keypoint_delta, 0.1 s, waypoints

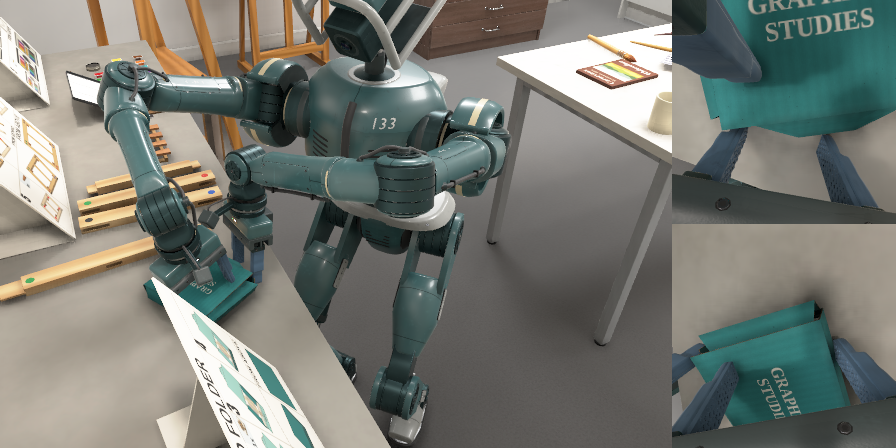R -221 718 755, 17 97 18, -65 24 -72, 90. L -164 738 850, -7 99 -13, -55 7 83, 65. Base. Camera 761, 0 60 80, 100 0 0

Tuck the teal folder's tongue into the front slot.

R496503495501496502507500510 L511508514459489467481495485 B501500500
